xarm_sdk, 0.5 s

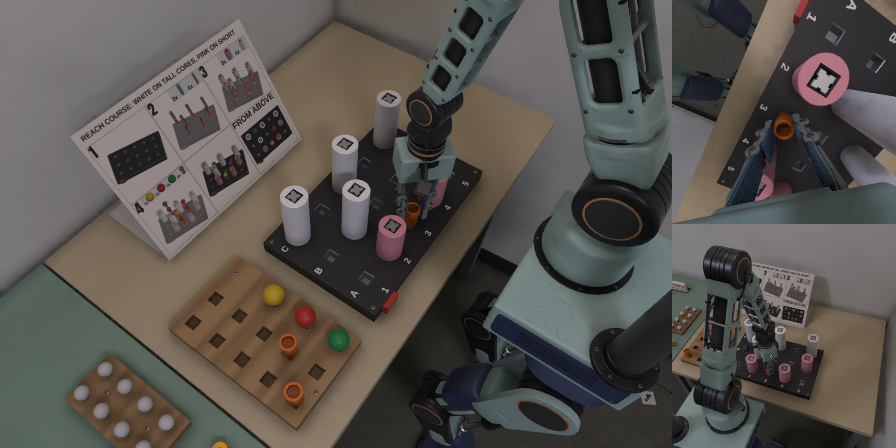R 328 -17 77, 0 0 -100, 70 71 0, 30. Camera 84 574 929, 33 -46 -82, -80 -59 0
arm.set_servo_cartesian([328.1, -17.4, 77.3, 179.9, -0.3, 135.2])
arm.set_gripper_position(186)

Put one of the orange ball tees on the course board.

arm.set_servo_cartesian([328.1, -17.3, 67.9, 179.9, -0.3, 135.2])
arm.set_gripper_position(3)
